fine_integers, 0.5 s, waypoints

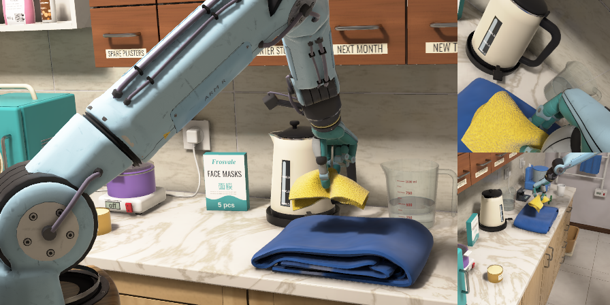R 810 342 171, -4 -5 -100, 72 69 -6, 7, tips 15 34 124, 23 54 125, 7 56 125, -10 43 56, -22 42 51. Camera 162 -934 561, 32 92 -22, 94 -34 -6
81009,34187,17138,-12166,-28706,919,661,1489,3352,12360,2333,5417,12504,659,5608,12542,-1043,4318,5565,-2206,4200,5115

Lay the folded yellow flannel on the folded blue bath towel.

82475,32714,12860,-11936,-28834,853,0,1710,4984,11824,2165,4629,12207,574,4676,12084,-1063,4352,5538,-2165,4196,5119
